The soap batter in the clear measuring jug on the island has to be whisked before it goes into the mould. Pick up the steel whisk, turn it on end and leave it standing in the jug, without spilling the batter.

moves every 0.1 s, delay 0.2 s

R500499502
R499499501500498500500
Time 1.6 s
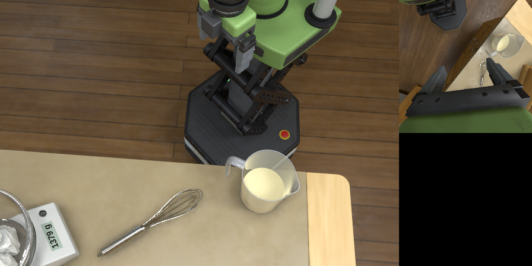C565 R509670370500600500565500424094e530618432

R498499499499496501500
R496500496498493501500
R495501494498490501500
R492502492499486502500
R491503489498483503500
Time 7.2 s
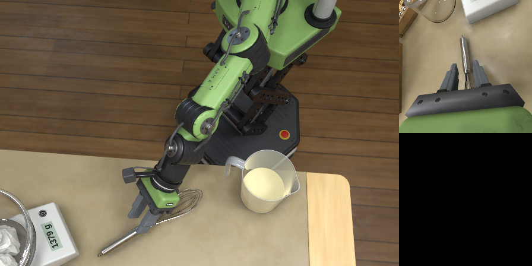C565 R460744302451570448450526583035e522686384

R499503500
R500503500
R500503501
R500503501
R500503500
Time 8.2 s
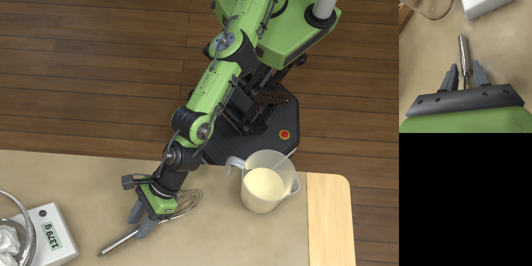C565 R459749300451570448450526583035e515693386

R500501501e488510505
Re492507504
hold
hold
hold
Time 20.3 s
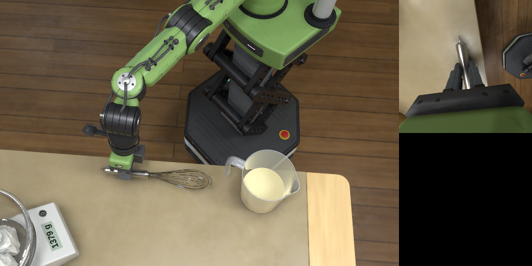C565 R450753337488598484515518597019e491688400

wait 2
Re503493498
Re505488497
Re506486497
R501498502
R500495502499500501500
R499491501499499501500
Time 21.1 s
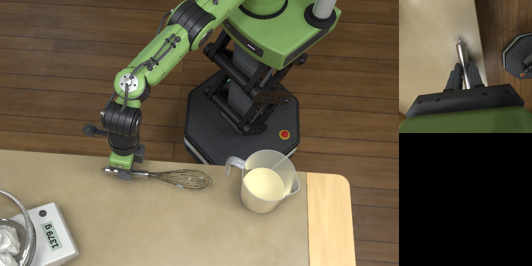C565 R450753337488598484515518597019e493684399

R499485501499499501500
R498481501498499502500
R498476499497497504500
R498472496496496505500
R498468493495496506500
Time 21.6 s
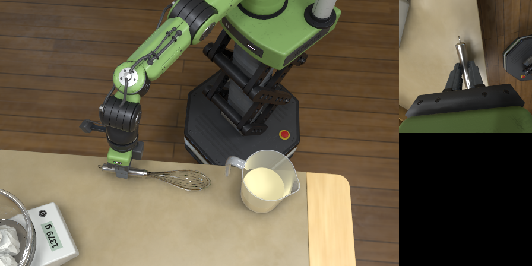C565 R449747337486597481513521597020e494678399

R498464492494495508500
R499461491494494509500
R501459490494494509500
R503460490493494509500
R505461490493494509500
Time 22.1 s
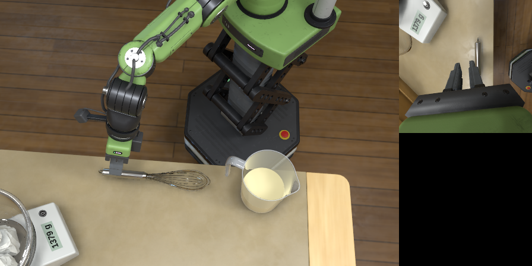C565 R448727331474591469498532595020e502661399

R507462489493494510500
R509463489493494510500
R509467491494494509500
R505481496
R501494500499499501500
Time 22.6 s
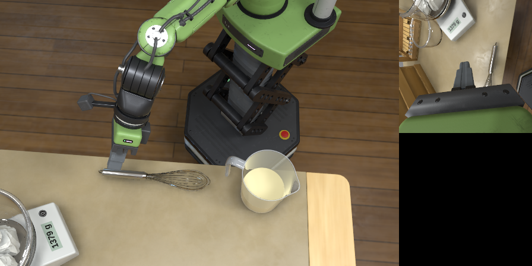C565 R452709325464582455483541589000e511650400

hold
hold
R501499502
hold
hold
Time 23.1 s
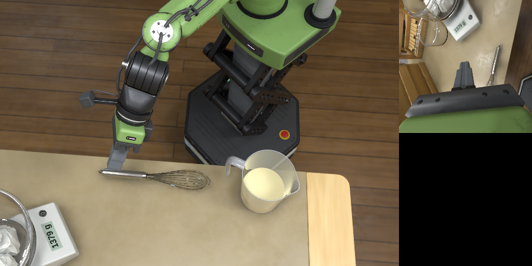C565 R452707324463580453480542588000e514648400

hold
R500501502500500499533
R501504503501501498500
R501507505502502497500
R502510506503502496500
R503514506504503495500
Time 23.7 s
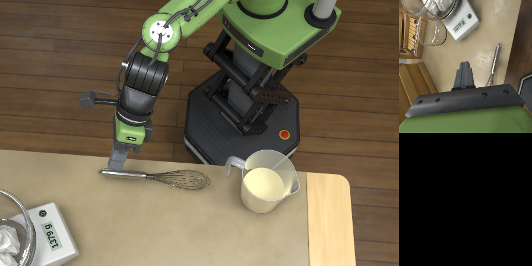C565 R452708325464581454481542589000e513648400

R502516506504503494500
R503519508504503493500
R504522510505504492500
R505525512506505491500
R506526513506505490500
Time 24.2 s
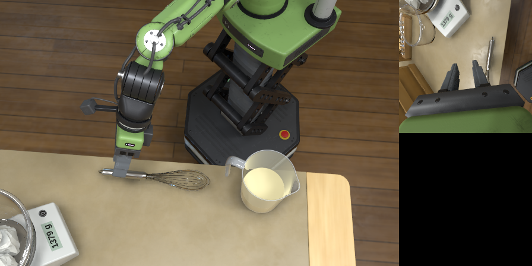C565 R453716327470587461490537592033e509653400

R505527512506505490500
R505527512506504491500
R505528511506504492500
R505527510505504493500
R503526508504503494500
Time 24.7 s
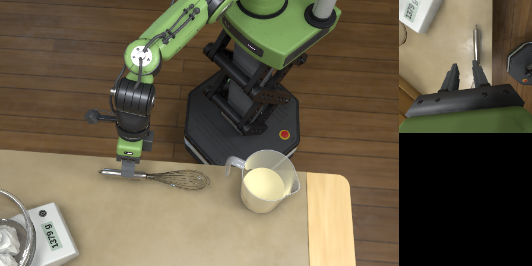C565 R456731333483595474504527596033e502662399

R502524506503502495500
R501520504502502496500
R502516502501501497500
R502513501
R500511501500501499500
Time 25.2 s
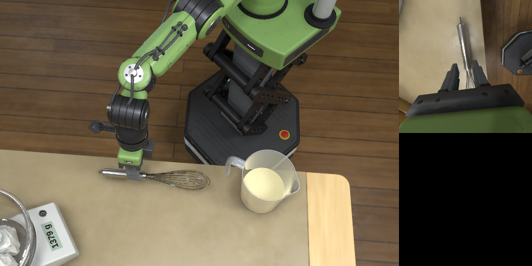C565 R457745336492598482511519598033e496674398

R499508500
R499505500500500500500
hold
hold
hold
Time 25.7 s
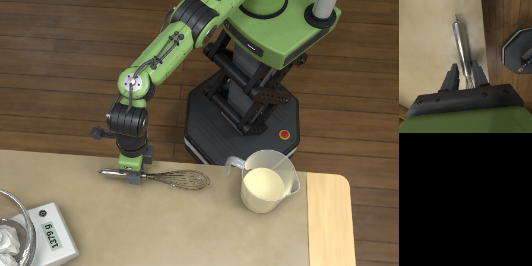C565 R457751335494598483513518598033e494680398

hold
hold
R501501502
R501503502
R500504502
R500504502
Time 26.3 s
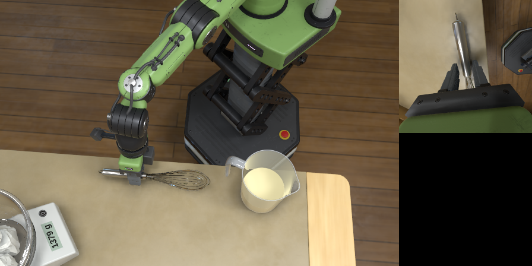C565 R457752335494598483513518598033e495681398

R500503501
R500501500
R500500501
R501500502
R501500502
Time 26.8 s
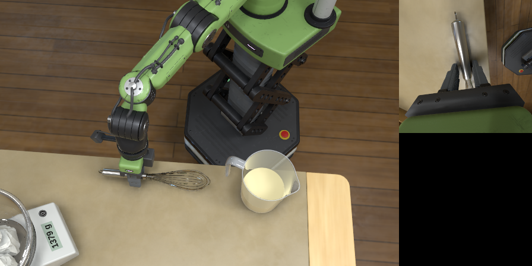C565 R457754334494598483512518598033e494683398

R501501502
R501499502
hold
hold
hold
hold
hold
R501499502500500500467
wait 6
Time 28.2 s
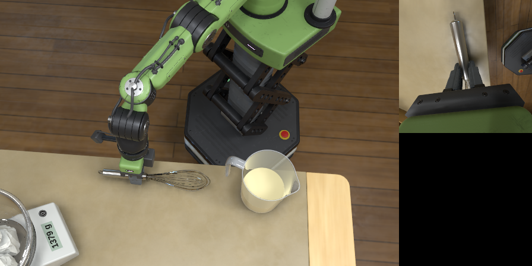C565 R457754334494598483512518598019e494683398

hold
R500497502
R501495502
R501492503
R501491503
R501490503
R501490503
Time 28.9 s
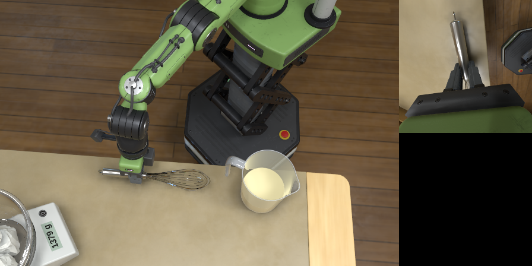C565 R457752335494598483513518598019e495681398

R501492503
R501494503
R501496503
hold
R500498502
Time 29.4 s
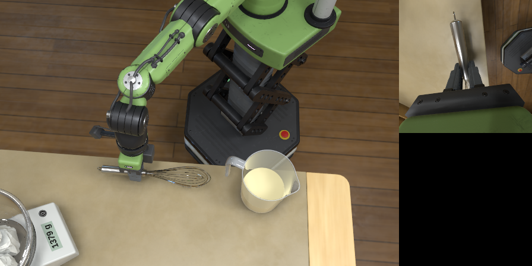C565 R457749335494598483512518598019e495679398

hold
hold
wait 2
R501496502
R500494502499499501500
R499491501
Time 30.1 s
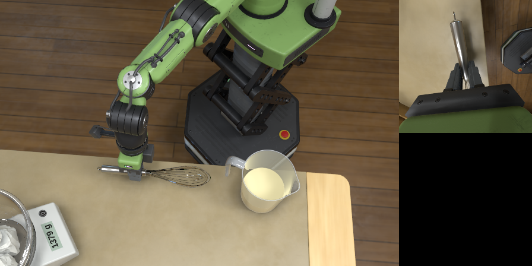C565 R457749335494598483512518598019e495678398

R499489500498499502500
R498486499497499502500
R499483499497498503500
R499480498497497504500
R500478497496497505500
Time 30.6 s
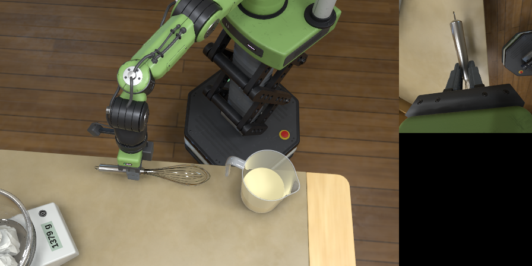C565 R457745334491598480510521597019e496674398

R500476495495496506500
R501474495494496506500
R502474494494496506500
R502473494494496507500
R502473493493495507500
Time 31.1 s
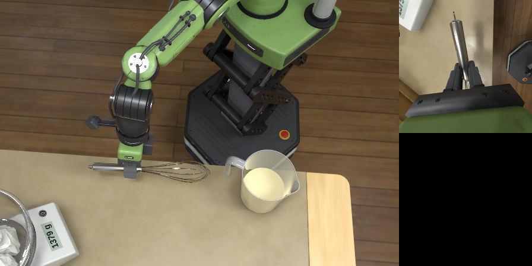C565 R456732331483594470501530595019e503661399

R503473493493495507500
R504474493493495508500
R504474493493495508500
R504473493494495508500
R504473493494495508500
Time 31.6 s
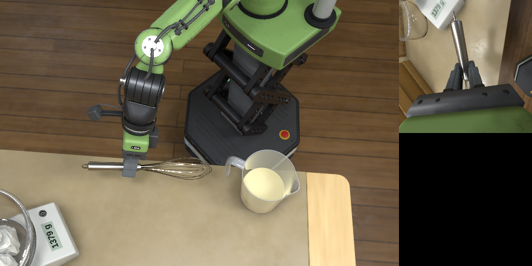C565 R458720327475587459489540591019e511652399

R506473494493495507500
R508474496492495507500
R509474496493495508500
R510474495493495508500
R510475495493495508500
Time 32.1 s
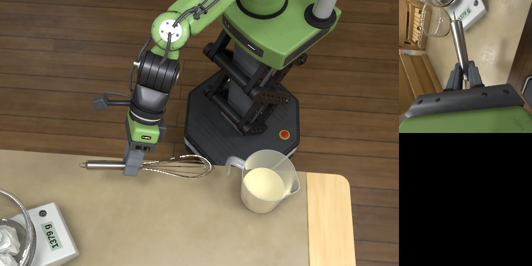C565 R460707323468577445474548584019e520644401

R511476495493495508500
R512477495493495508500
R512476496492495508500
R514476497492494508500
R515477498493494508500
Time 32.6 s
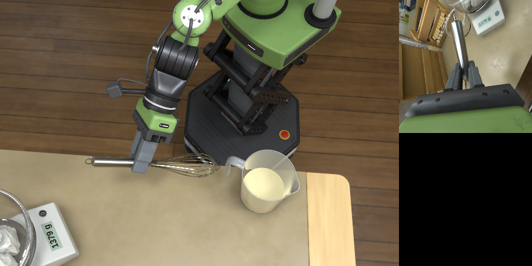C565 R466694319463564433459553574019e529637404

R515478498493495508500
R515478498493495508500
R516479499493495508500
R517480501493495507500
R518480502493495507500
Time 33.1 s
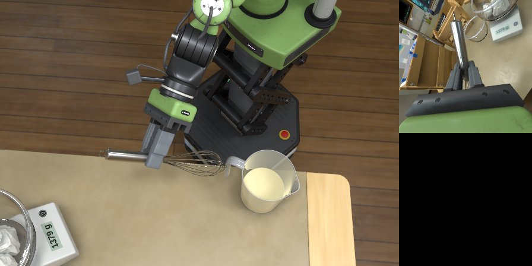C565 R475682317462547420442555560019e537630410

R520480502492495508500
R520482502492495508500
R519482502493495508500
R520483503493494508500
R521484504493494508500
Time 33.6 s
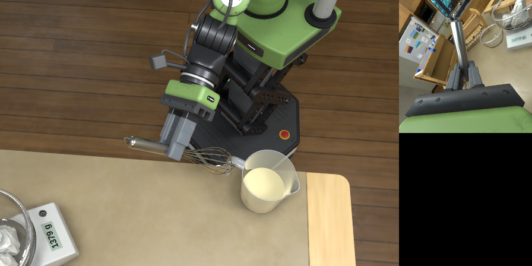C565 R484673317464532412431554548019e542627414

R522486504493495508500
R522486504492495508500
R523488504492494508500
R524489505493494508500
R525489506493495507500
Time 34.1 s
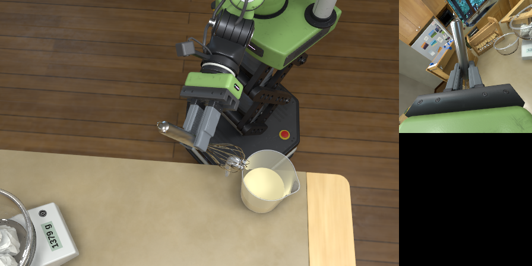C565 R495665318469515406419547534019e546624418

R526489506493495507500
R526491505493495508500
R526493505493495508500
R526496506493495507500
R525499508493495507500
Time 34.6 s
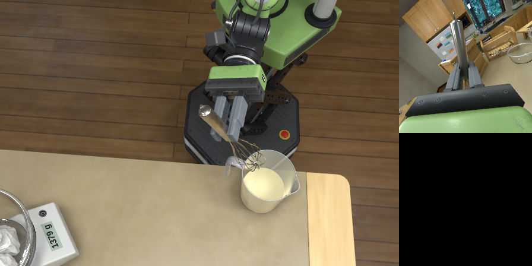C565 R510660321479497402409537519019e550622421

R523501508494495506500
R520503507495496505500
R517505505496497504500
R514506505497498503500
R511506504498498502500
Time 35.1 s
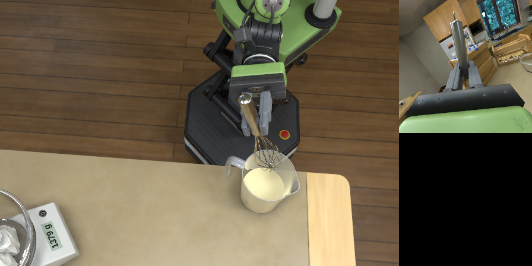C565 R521661323487486402405529508019e553623420

R508506503498499502500
R503505502
R501503502
hold
hold
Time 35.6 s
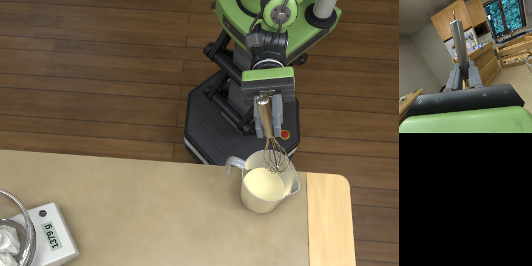C565 R527665324490481402403525505019e555626417

hold
R500499502
hold
R499502502e503506498
R499509502e503513498
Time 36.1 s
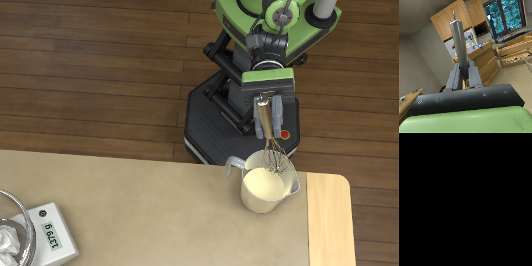C565 R527666324490481402403525505019e555626416

R500517502e502520499
R499522502e500524498
R500524502e500525497
R500521502e500523498
R500518502e499521499
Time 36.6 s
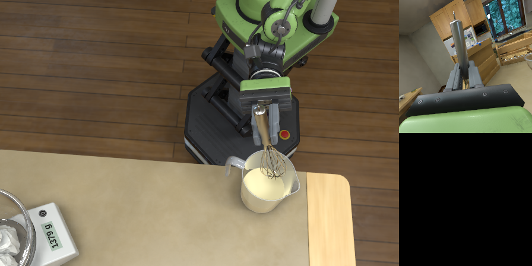C565 R527675324490481402403525505019e556634415

R499517502e499520500
R499518502e499521499
R500517502e500520500
R500516502e500520500
R500517502e500520500
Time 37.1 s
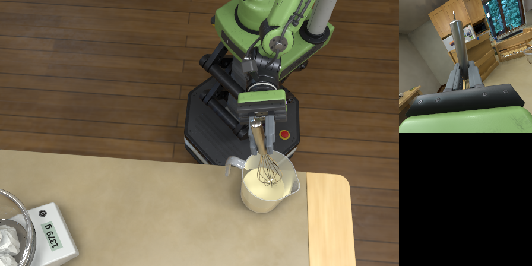C565 R527687324490481402403525505019e556647415

R500517502e499520500
R500512502e499518503
R499505502e499510504
Re499504501
R500497502
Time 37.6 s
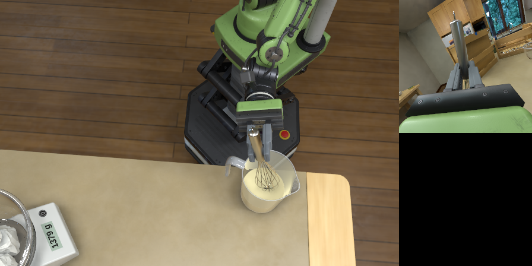C565 R527695324490481402403525505019e556656416

hold
hold
hold
R499501502
R498503502e506507493
R496504503e510510490
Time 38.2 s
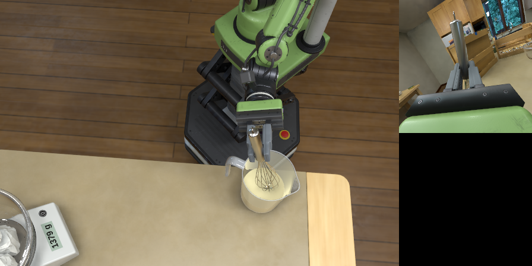C565 R527695324490481402403525505019e556656416

R496505503e513514487
R496503503e515517486
R497503503e517519486
R498503503e518521486
R498504503e521525485
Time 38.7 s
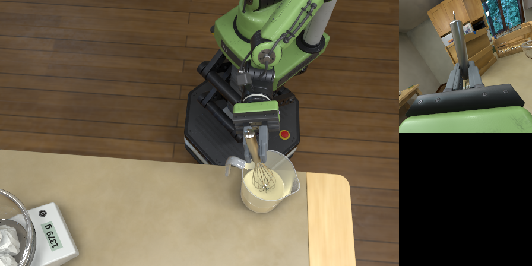C565 R525698325490481402403525505019e564663410

R497504503e524529485
R497503503e521528487
R498503503e513521490
R498504504e507514493
R498504503e504509494
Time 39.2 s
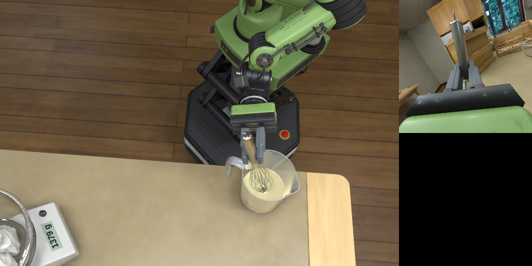C565 R524700325490482402403525505019e573674404

R498504503e504508495
R497503503
R498504503
R497504503
R498504502
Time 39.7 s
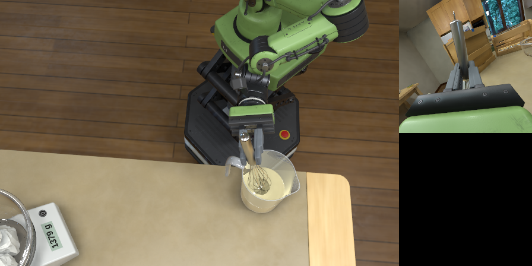C565 R523703326490481402403525505019e575680401

R498503502
R498503502
R499503503
R499503503
R500502502
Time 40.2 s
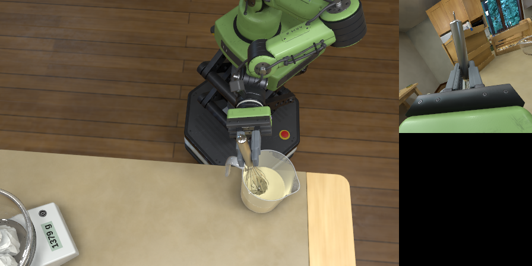C565 R522706326490481402403525505019e575682400

R500501502
R499500503
R500501502
R500501502
hold
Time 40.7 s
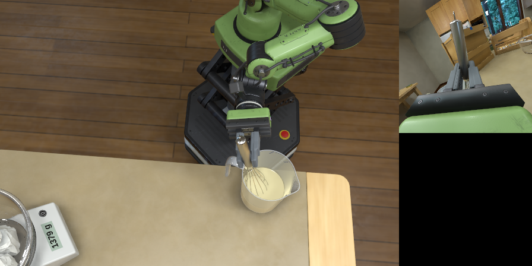C565 R522707326490481402403525505019e575683399

R500500502
hold
R500499502
R500500502
hold
